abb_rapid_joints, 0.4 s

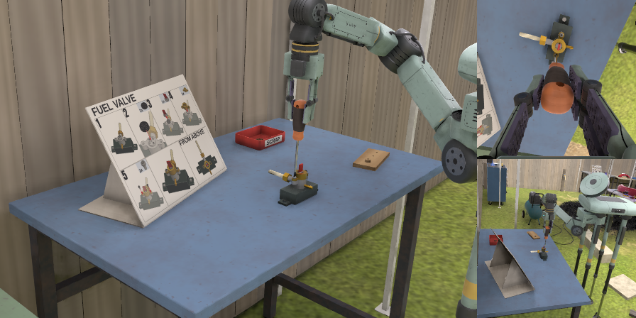R joints 20 123 -67 96 -53 106 156, 553 270 235, 0 0 -100, -93 -37 0, 32. Torso joints 585. Base. Camera -384 1311 631, 70 -63 -35, -66 -75 3
MoveAbsJ [20.0,123.0,-66.7,95.7,-53.3,105.7,156.3], vmax, fine, tool0;
g_MoveTo 31.7;
Set_torso [585.0];
Set_base [0.0,0.0,0.0];

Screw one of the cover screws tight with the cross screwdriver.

MoveAbsJ [19.7,123.1,-66.4,95.0,-53.2,106.5,154.3], vmax, fine, tool0;
g_MoveTo 0.0;
Set_base [-0.1,0.0,0.0];
